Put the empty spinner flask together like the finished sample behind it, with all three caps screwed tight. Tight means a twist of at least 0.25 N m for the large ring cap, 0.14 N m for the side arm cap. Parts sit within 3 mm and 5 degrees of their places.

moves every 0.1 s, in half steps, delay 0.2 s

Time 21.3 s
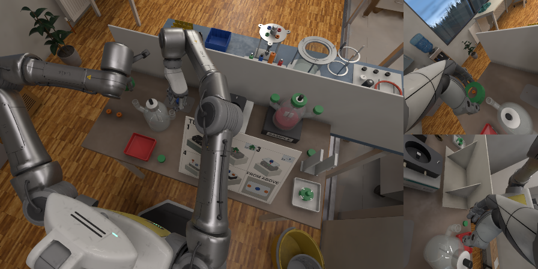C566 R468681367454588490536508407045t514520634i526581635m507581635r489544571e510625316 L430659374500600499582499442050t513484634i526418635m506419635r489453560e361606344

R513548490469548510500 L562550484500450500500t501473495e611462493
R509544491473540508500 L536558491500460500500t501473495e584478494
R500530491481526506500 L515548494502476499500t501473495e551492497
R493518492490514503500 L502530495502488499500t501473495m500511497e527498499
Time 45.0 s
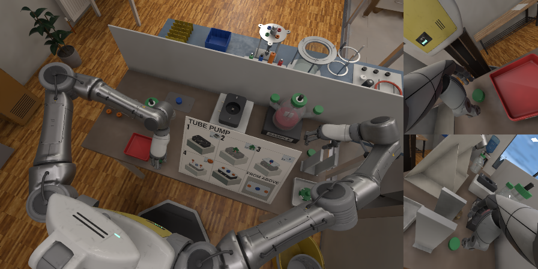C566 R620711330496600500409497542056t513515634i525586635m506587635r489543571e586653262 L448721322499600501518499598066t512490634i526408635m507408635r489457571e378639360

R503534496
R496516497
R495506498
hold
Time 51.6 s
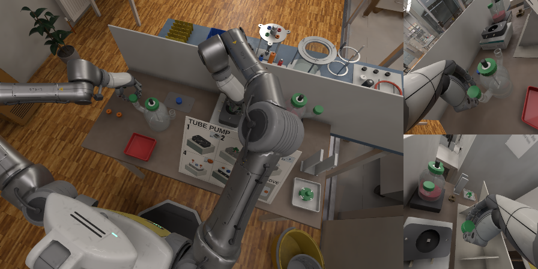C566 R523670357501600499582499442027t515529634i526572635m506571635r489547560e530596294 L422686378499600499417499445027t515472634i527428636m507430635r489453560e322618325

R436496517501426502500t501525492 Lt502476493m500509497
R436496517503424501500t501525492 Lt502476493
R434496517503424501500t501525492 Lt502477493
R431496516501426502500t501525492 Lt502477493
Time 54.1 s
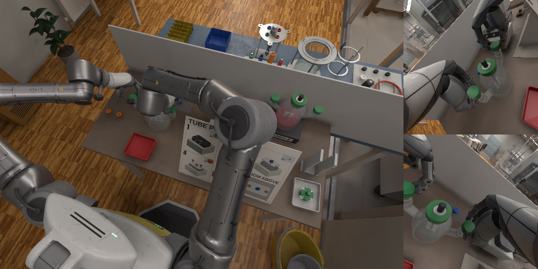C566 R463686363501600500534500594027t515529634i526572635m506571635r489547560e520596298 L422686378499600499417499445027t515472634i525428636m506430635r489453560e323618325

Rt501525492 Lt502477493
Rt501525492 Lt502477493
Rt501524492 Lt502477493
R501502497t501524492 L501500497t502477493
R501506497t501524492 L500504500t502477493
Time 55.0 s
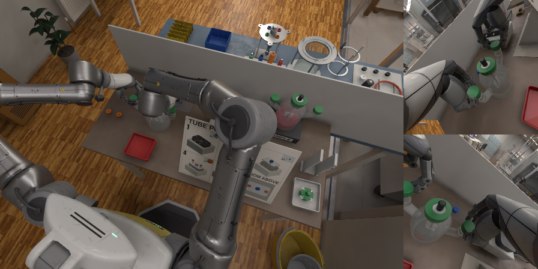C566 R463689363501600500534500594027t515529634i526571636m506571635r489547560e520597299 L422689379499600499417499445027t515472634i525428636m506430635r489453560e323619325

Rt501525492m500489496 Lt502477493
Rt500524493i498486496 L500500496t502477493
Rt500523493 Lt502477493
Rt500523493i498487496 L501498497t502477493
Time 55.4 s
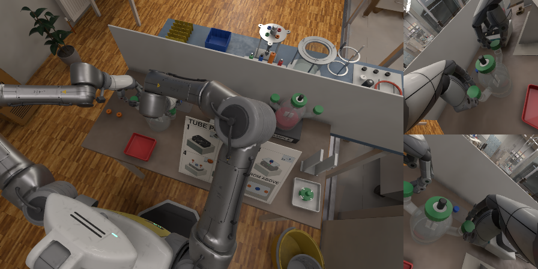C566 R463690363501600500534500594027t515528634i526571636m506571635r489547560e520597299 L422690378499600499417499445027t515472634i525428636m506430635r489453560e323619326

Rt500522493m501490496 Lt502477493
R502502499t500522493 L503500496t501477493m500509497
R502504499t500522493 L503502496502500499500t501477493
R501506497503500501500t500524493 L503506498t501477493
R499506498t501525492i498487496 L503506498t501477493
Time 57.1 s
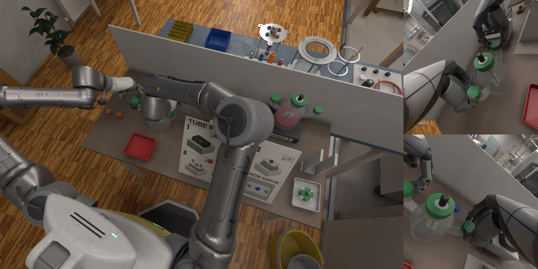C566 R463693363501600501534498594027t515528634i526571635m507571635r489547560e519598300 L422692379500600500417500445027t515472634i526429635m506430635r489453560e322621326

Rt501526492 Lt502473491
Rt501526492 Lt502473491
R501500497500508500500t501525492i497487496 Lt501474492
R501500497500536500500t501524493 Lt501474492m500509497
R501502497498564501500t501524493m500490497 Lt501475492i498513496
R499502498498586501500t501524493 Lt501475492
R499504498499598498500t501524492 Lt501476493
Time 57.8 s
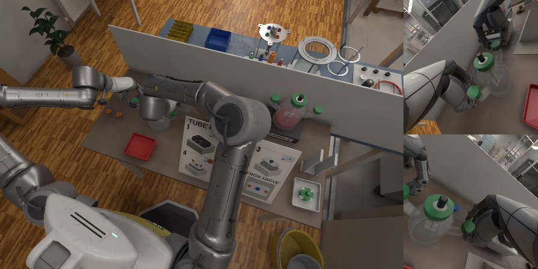C566 R463693363500600501556499583027t515528634i526571635m507571635r489547560e513599302 L422692379500600500417500445027t515472634i526428635m507430635r489453560e322621326

R499504498499602498500t501524492e416536531 Lt501475493
R499504498500602500500t501525492e430546530 Lt501475493
R501504497500602500500t501527492i498486496m500489496e445558533 Lt501476493m500509497
R502504499498602501500t501526492e457566533 Lt501476493i497513497
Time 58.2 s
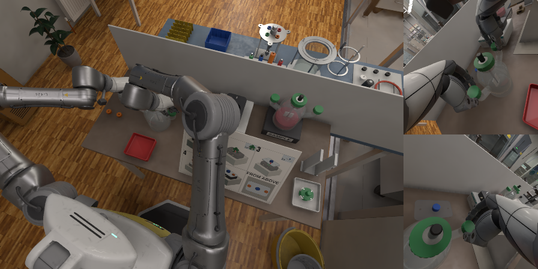C566 R463693363501600501595499532027t515528634i526571635m507571635r489547560e497605308 L422692379500600500417500445027t515472634i526428635m507430635r489453560e323621326

R502506499498602501500t501526492 Lt501477493m500508497
R501504497500602500500t501525492 Lt501477493i498512497
R501504497500602500500t501524493i497487496 Lt501477493
R501506497499602503500t501523493m500490496 Lt501478493
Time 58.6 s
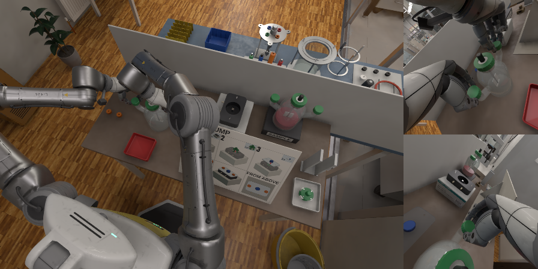C566 R462693364501600500590499457027t515528634i526571635m507572635r489547560e491618314 L422692379500600500417500445027t515472634i526428636m507430635r489453560e323621326

R501506497501604502500t501523493 Lt501478493
R501506497501602502500t501523493 Lt501478494
R503506498501602502500t501524493e552534510 Lt501477493
R503506498499602503500t501525492i498486495m500489496 Lt502475493
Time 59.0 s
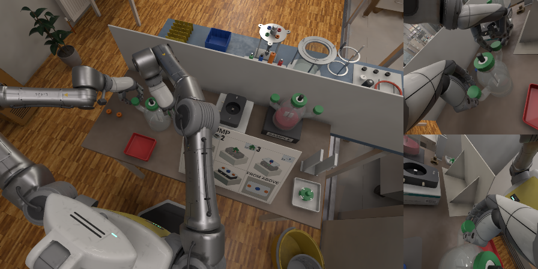C566 R463693365501600499526499403027t515528634i526571635m507572635r489547560e496629318 L422692379500600500417500445027t515473634i526428636m507430635r489453560e322621326

R503504498499604503500t501525492i498485495 Lt502475493
R503504498502602503500t502526492 Lt502476493i498513496m499509497
R503504496502602503500t502528491i497485496m499488496 Lt502476493
R503504496501604502500t502528490e600470465 Lt502477493m500508497
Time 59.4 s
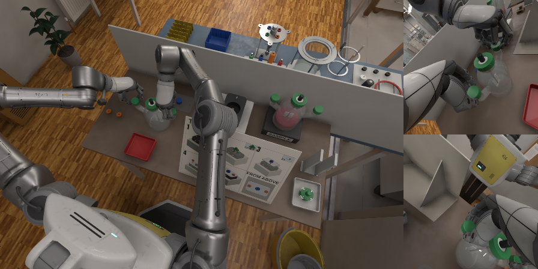C566 R463694365501600499460499408027t515528634i527571635m507571635r489547560e514629316 L422692379501600500417500445027t515472634i526428636m507430635r489453560e322621326

R503504498501604502500t502528490e591462458 Lt502477493
R503504496502604503500t502527491e586458452 Lt502477493i498512497
R503504496502602503500t502527491e570454449 Lt502476493
R503504496502598503500t502527492m500489497 Lt502475493
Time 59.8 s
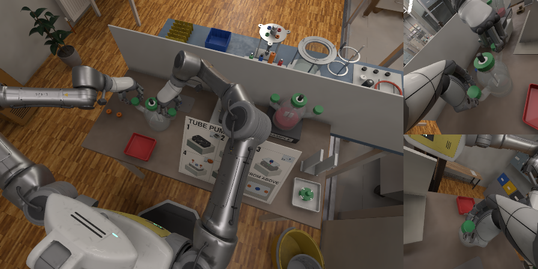C566 R464694365501600499407500462027t515528634i526571635m506571635r489547560e533620307 L422692379501600500417500445027t515472634i526429635m507430635r489453560e322621326

R501504497501584502500t502526492i497487496m500490497 Lt502476493
R501504497501560502500t502525492 Lt502477493
R503504496503532501500t502524492i498488496m500491497 Lt502477493
Rt502524493m500492497 Lt502478493
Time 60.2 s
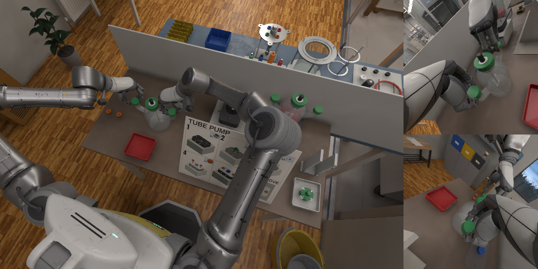C566 R464694364499600500404499527027t515527634i526570635m506571635r489547560e539608298 L422692379500600500417500445027t515472634i526428636m507430635r489453560e322621326

Rt501524493 Lt502478493
R503504496500500500500t502525492m500491497 Lt502478493
R501498497t502526492 Lt502477493
Rt502526492 Lt502477493
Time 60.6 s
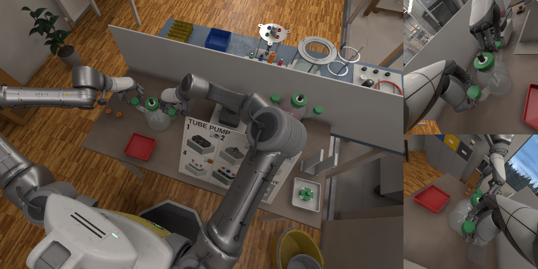C566 R464694364499600501406499535027t515528634i526570635m506571635r489547560e539607297 L422692379500600500417500445027t515473634i526428636m507430635r489453560e322621326

Rt502526492 Lt502477493
Rt502525493 Lt502477493
Rt501519495i498491498m500493498 Lt502476493
R502502499500502500500t500507498i499497499m500498499 Lt502475493
Rt500500499i500501500m500501500 Lt502475493i498513496
R503500498t500499500 Lt503476493
R503496498500498500500i500501500m500501500 Lt502477493
R503488496t500499500i500501500m500501500 Lt502477493i498512496m499508497
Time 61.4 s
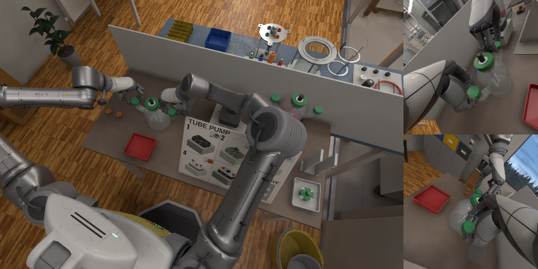C566 R464694364499600500407499536030t515526633i526572635m506572635r489547560e539607297 L422692379500600500417500445027t515472634i526428636m507430635r489453560e322621326

R503482496500494500500t500498500i500503500m500503500 Lt502477493
R503484496500468500500t499494500i500507500m500508500r500499503 Lt503477493
R501492497500436500500t499496500m500507500r500499506 Lt503476493
R502500499500410500500t500498500i499504500m500504500 Lt503475492i497513496m500509497
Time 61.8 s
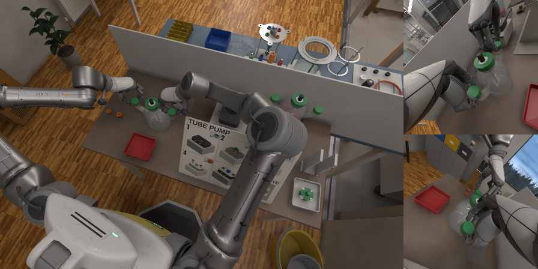C566 R464691364499600500405499531034t514524634i526574635m506574635r489547560e539608298 L422692379500600500417500445027t515472634i526428635m506430635r489453560e322621326

R502500499500394500500r500499506 Lt503475492
R500500500500388500500r500498505 Lt503474492
R499498498499388498500r500498504 Lt503474492
R498498497499388498500e381546550 Lt503474492
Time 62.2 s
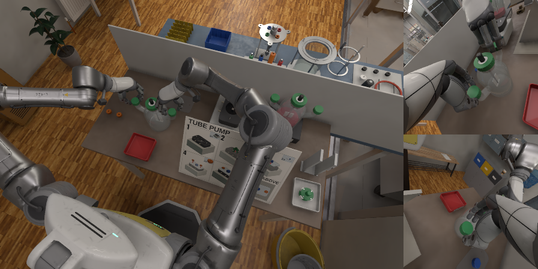C566 R464691365499600501407499463043t514521634i525580635m506580635r489545568e531622309 L422692379500600500417500445027t515472634i525428635m507430635r489453560e322621326

R498500497498388497500m501500500r500500501e376538540 Lt503474492
R498500497498388497500e379534529 Lt503474492
R500500496501388497500e390520516 Lt503475492i498514496
R499498494501388497500e405502503 Lt503475492
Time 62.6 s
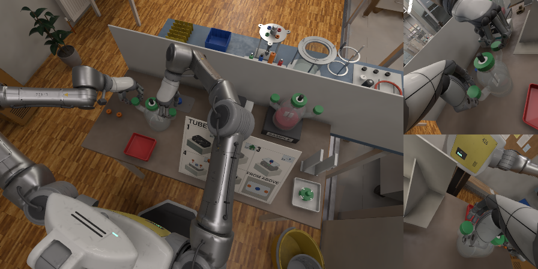C566 R463691365498600499476499403043t514521634i525580635m507580635r489544571e508629318 L422692379500600500417500445027t515472634i525428635m507430635r489453560e322620326

R499496494500386496500e422482496 Lt503475492
R500496496500386496500e442462487 Lt503475492
R502498495501388497500e461448480 Lt503475492
R502498495501388497500 Lt503475492
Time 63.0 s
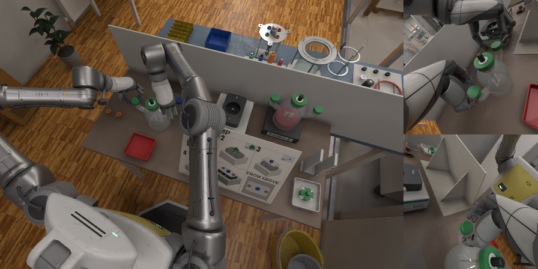C566 R462691365499600499547500412043t514521634i525580635m507580635r489544571e493624317 L422692379500600500417500445027t515472634i525428635m507430635r489453560e322620326

R503496496501386497500 Lt503475492
R503494496502388499500 Lt503475492
R501496497502388499500 Lt502475492
R501496497502388499500 Lt502475492
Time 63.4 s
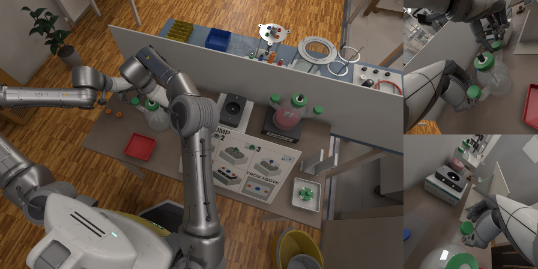C566 R463691364501600499597499477043t514521634i525580635m507580635r489544571e494610310 L422692379500600500417500445027t515472634i525428635m507430635r489453560e322621326

R501498497502388499500e559452470 Lt502475492
R500498496500388500500e575462470 Lt502475492
R502496495500386500500e591480474 Lt502475492
R503498496501388502500e605498475 Lt502475492
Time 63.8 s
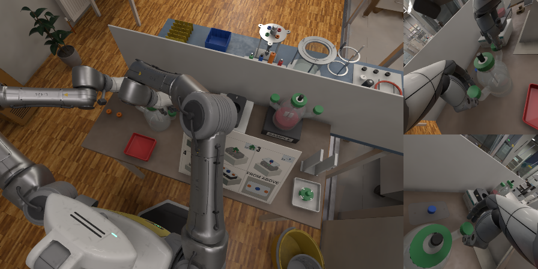C566 R463691363501600500582499557043t514521634i525580635m507580635r489544571e507599304 L422692379500600500417500445027t515472634i525428635m507430635r489453560e323621326

R501500497501388502500e615518479 Lt502475492
R500502496499388503500e619542484 Lt502475492
R501506497499392503500e616562490 Lt502475492
R503510498502412503500 Lt502475492
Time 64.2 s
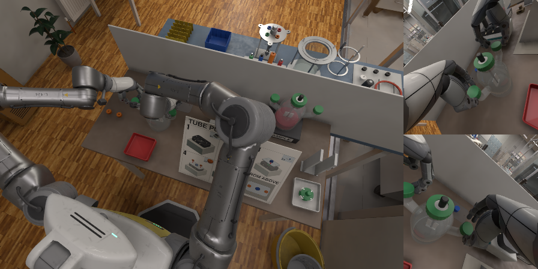C566 R463691363502600500511500599043t514521634i525580635m507580635r489544571e530602298 L422692379500600500417500445027t515472634i525428635m507430635r489453560e322621326

R503512498502436503500 Lt502475492
R501508497500466504500 Lt502475492
R499502498500488504500 Lt502475492
Lt502475492
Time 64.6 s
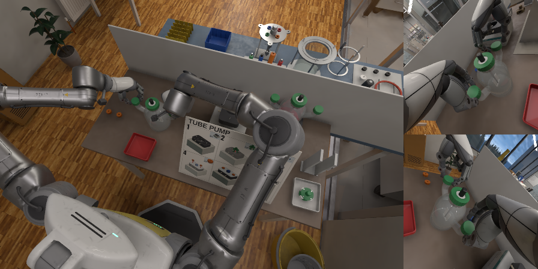C566 R464694364501600501454499589043t514521634i525580635m507580635r489544571e544614298 L422692379500600500417500445027t515472634i525428635m507430635r489453560e322621326

Lt502475492
Lt502475492
Lt502475492
R502500495 Lt502475492
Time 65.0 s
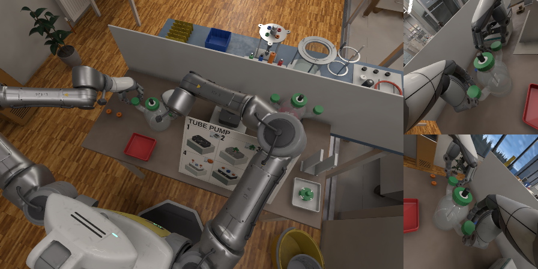C566 R464694364499600501453499588043t514521634i525580635m507580635r489544571e545615298 L422692379500600500417500445027t515472634i525428635m507430635r489453560e322621326

Lt502475492
Lt502475492
Lt502475492
Lt502475492i499513496
Lt502475492
Rt500503500i500497500m500496500 Lt502475492
R503500498t501506500i500494500m500493500 Lt502475492
R505500497t501509501i500491500m500490500 Lt502475492
Rt501509501i500495500m500495500 Lt502475492
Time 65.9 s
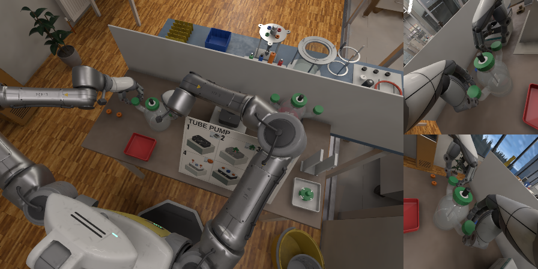C566 R464694364499600501453499588037t514524634i525577635m507577635r489544571e545615298 L422692379500600500417500445027t515472634i526428635m507430635r489453560e322621326

Rt500497500i500495500 Lt502475492
Rt501512496i499494498m499493497r500500499 Lt502475492i498513497
R501498497499516498500t502526491i498487496m499486494r500500497 Lt502475492
R503498496499546498500t504537486i498483494m499482492 Lt502475492
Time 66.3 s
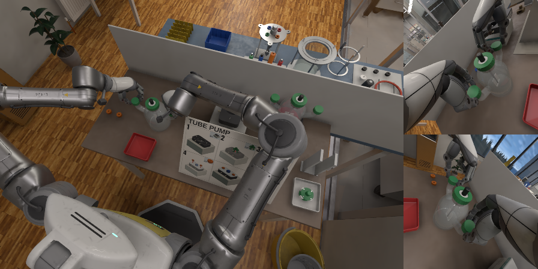C566 R464694364499600501453499588031t514526634i526572636m507572636r489544571e546615298 L422692379500600500417500445027t515472634i527428635m507430635r489453560e322621326

R500498496500574500500t504537485i498482494r500500497 Lt502476492
R500498496502594499500t504538485i498481494m499482493r500500497e399440513 Lt502476493
R499496498502602499500t504537485r500500497e386454518 Lt502477493
R500496500501606497500t504536486r500500497e383476524 Lt502478493
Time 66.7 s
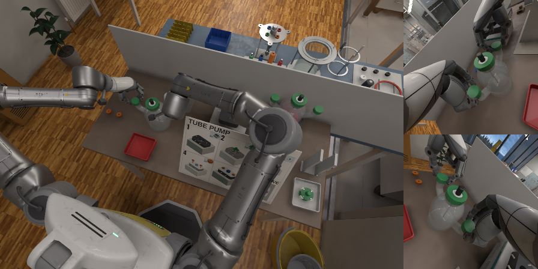C566 R464695363499600500501500600027t515529634i526572635m507571635r489544567e531604299 L422692379500600500417500445027t515472634i527428636m507430635r489453560e322621326

R499498498501606497500t503534487i497483494m499484493r500501497e389496528 L503498496499500503500t502478494i498512497m500509497
R499498498501606497500t503531489i497484495m500485494r500501497e398512530 Lt502478494m500508497
R499498498499606498500t502529490i497486496m500487495r500501497e407526531 Lt502479494
R500498496499606498500t502527491e419538532 L503500496500500500500t502479494
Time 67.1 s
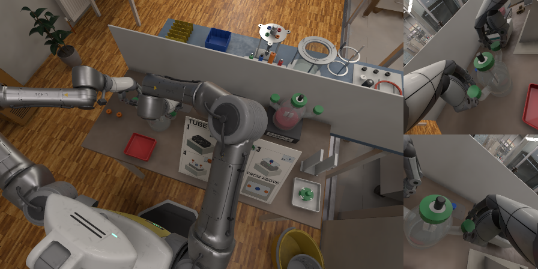C566 R464694363500600501572499570027t515528634i526572635m506571635r489545563e509601304 L422692379500600500417499445027t515472634i527428636m507430635r489453560e323620326

R500498496500606500500t502526491i498487496m499488495r500501498e432548531 Lt502479494
R501498497500606500500t502525492 L501498497t502479494i498511497
R501498497500606500500t502525492i498487496r500502499 Lt502478494m499508497
R501498497498604501500t502525493m500489496 Lt502478494
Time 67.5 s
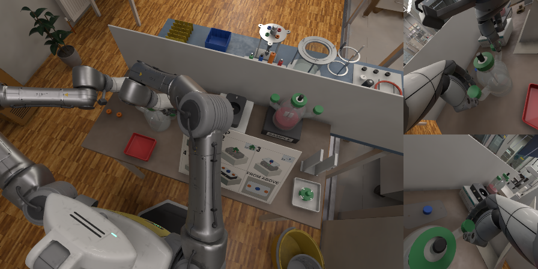C566 R463695363501600500600499507027t515528634i526572635m507571635r489545561e495610310 L422692379500600500417500445027t515472634i527428636m507430635r489453560e323621326

R501498497498606501500t502526492 Lt502478494
R503498496500606500500t502527492 Lt502478494
R503500496500606500500t502527491 Lt502478493
R503500496499604503500t502527491m499488495 Lt502479494
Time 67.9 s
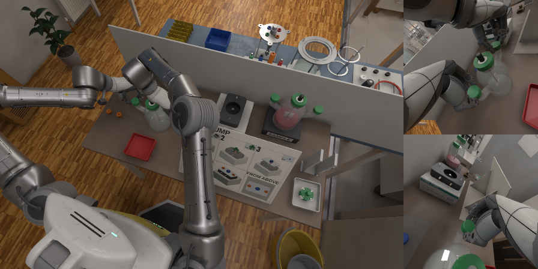C566 R463694364501600499575499434028t515528634i525572635m507571635r489547560e493624316 L422692379500600500417500445027t515472634i527428636m506430635r489453560e323621326

R504500495499606503500t502527491e544542512 Lt502479494
R505498497501606502500t502528491i498486496 Lt502478493i497512496
R503498498501592502500t502529490m500487495 Lt502478493
R504498495499570503500t502529490 Lt502478493
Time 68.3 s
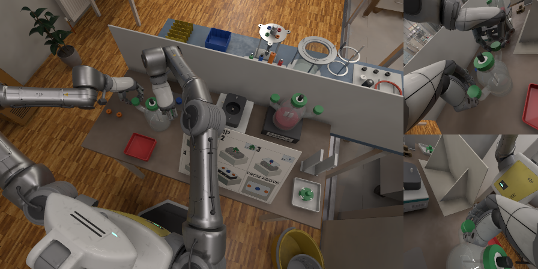C566 R463695365501600499506499400027t515528634i525572635m506571635r489547560e502631318 L422692379500600500417500445027t515472634i527428636m506430635r489453560e323621326

R504496495499552503500t502529490 Lt502476492i498514496m500510496
R503496496499546503500t502529490 Lt503475492i498516496m500511496
R503498496499546503500t502529490 Lt503474492m500512496
R503498496501546502500t501529490 Lt503474491
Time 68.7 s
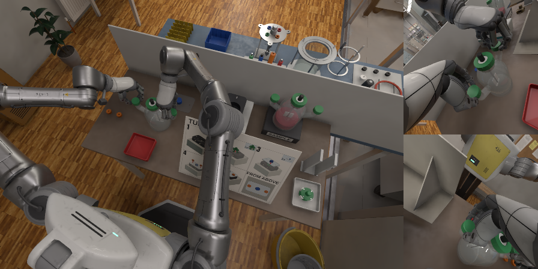C566 R463695365501600499458499409027t515528634i525572635m507571635r489547560e514631317 L422692379500600500417500445027t515471634i526427635m506429635r489453560e323621326

R503496498501546502500t501528491 Lt502475492
R503496498501546502500t501528491 Lt502476492i498515496m500511496
R505498497502548503500t501528491 Lt502477493m500510496
R505498497502546503500t501528491m500487495 Lt502478493i498514496
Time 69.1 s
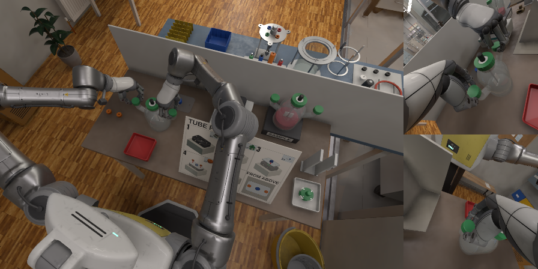C566 R464695365500600499430499429027t515528634i525572635m507571635r489547560e523628314 L422692379500600500417500445027t515471634i526427636m507429635r489453560e323621326

R504498495501540502500t501527491e532484484 Lt502479493
R503498496501528502500t501527491m499488495 Lt502479493
R503498498501520502500t501527491 Lt502479494
R501498497500494500500t501526491 L501498497t502479494
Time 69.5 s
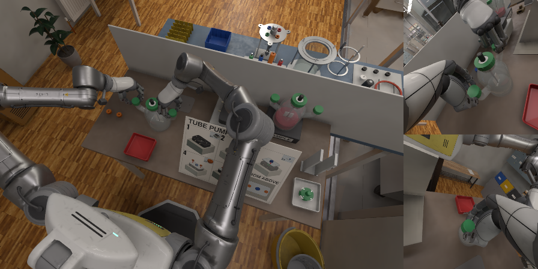C566 R464695364499600499411499454027t515528634i526572635m507571635r489547560e531624310 L422692379500600500417500445027t515471634i527427636m507429635r489453560e322621326

Rt501526492i498486496 Lt502479494
Rt500526492 Lt502479494m499509497
Rt500526492 Lt502478494
Rt500526492 Lt502478494
